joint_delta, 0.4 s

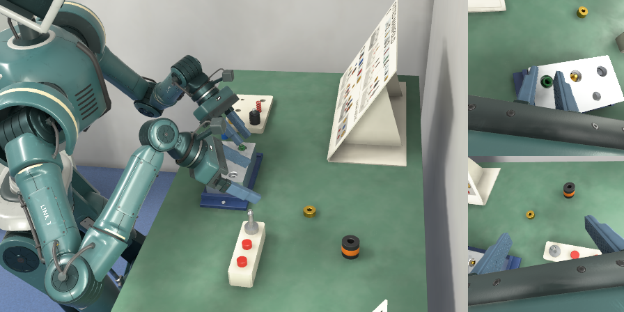R joints 26 55 -14 136 -137 86 39, 467 -265 1035, 76 9 -64, 11 -99 0, 110. L joints 30 17 -39 124 -155 88 18, 461 17 950, 57 -43 -70, -60 -80 0, 24. Torso joints 387. Base. Camera 460 -1264 1799, -1 82 -58, 100 -4 -8

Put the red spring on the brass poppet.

R499501501500500499500500 L473580588541508504532505
